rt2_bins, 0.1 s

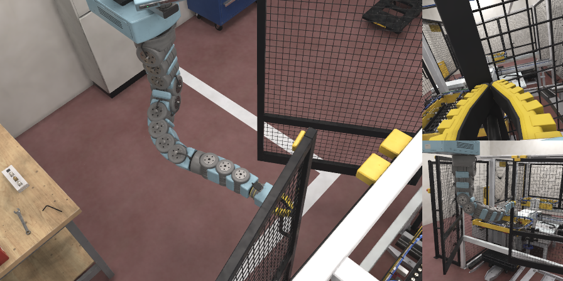R 808 -34 1307, 99 14 1, 14 -99 0, 0. Base. Camera 1190 -624 2640, -49 37 -79, 69 72 -9

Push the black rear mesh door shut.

0 142 131 128 128 128 127 254 128 128 128
